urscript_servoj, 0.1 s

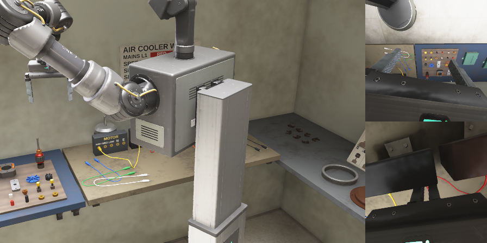R joints 79 44 -118 80 -51 -6 -26, 533 -408 52, 7 -3 -100, -44 -90 -1, 11. L joints 154 45 -121 134 -73 43 133, 360 302 505, 0 0 -100, 64 77 0, 110. Torso joints 863. Base. Camera -736 1063 969, 55 -74 -39, -80 -60 2
servoj([1.3768, 0.7599, -2.0624, 1.3983, -0.8953, -0.1009, -0.4505]) # right
rq_move(230) # right
servoj([2.6834, 0.7813, -2.1114, 2.3324, -1.2794, 0.7429, 2.3207]) # left
rq_move(0) # left
set_torso([0.863])
set_base([0.000, 0.000, 0.0000])

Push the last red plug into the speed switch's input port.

servoj([1.3791, 0.7631, -2.0628, 1.4071, -0.9027, -0.1022, -0.4448]) # right
rq_move(239) # right
servoj([2.6863, 0.7835, -2.1100, 2.3368, -1.2792, 0.7442, 2.3238]) # left
set_base([0.000, 0.000, -0.0004])
